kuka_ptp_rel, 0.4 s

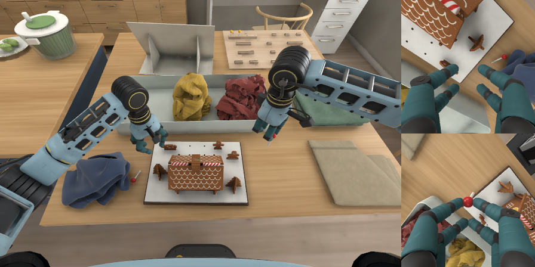R joints 79 50 -82 111 -102 96 105, 449 -199 236, 3 -11 -99, -71 69 -10, 12, tips 19 -14 131, 19 14 131, -19 7 128, -19 -7 129. L joints 39 34 -46 102 53 -104 -6, 456 162 152, -2 -3 -100, -60 80 -1, 29, tips 19 23 131, 19 -22 131, -19 -23 131, -19 23 131. Torso joints 837. Base. Head 0 55. Camera 126 0 686, 57 0 -82, 0 -100 0

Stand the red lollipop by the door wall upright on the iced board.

R: PTP_REL {A1 -2.63, A2 -6.04, A3 -1.66, A4 -7.56, A5 -4.08, A6 -0.78, A7 14.99}
R: GRIP(0.0)
L: PTP_REL {A1 -8.34, A2 8.31, A3 5.85, A4 7.74, A5 2.79, A6 3.74, A7 25.00}
L: GRIP(28.5)
